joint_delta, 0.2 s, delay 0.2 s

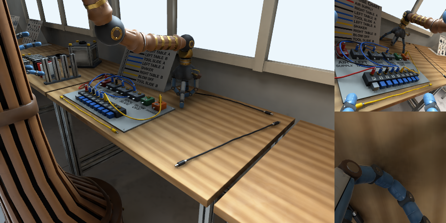R joints -16 20 22 64 -7 -83 -129, 670 -223 16, 0 0 -100, -58 81 0, 0, tips 0 -7 163, 121 0 174, 0 8 163, -122 -1 174. L joints 13 -56 33 98 126 -90 34, 123 297 244, 84 -55 1, -19 -26 95, 195, tips 0 110 179, 110 0 179, 0 -109 179, -109 0 179. Torso joints 622. Camera -220 -1006 505, 63 64 -44, 72 -70 0

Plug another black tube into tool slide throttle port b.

R500488498515505495485500t500504498i500500501m500494496r501500500 Lt500501500i500500500m500500500r499500500
